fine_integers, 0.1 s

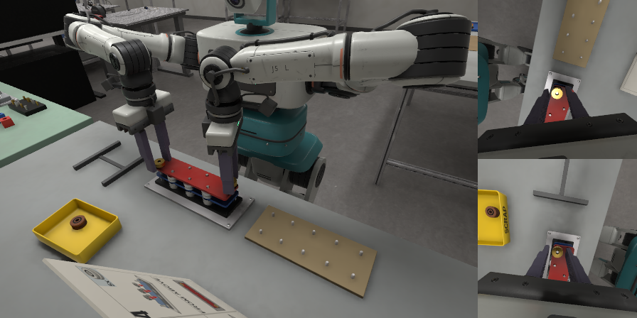R 390 -99 79, 0 0 -100, -100 -1 0, 42. L 362 102 78, 0 0 -100, 92 39 -1, 42. Base. Camera 741 391 492, -66 -46 -60, -54 84 -5
39000,-9877,7853,-22290,22118,-26,4200,36167,10220,7760,-17275,-26229,102,4201,0,0,0

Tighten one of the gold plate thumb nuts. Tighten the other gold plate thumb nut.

38991,-9885,7844,-26790,16369,-17,4199,36153,10226,7767,-10739,-29536,97,4200,-17,0,-1
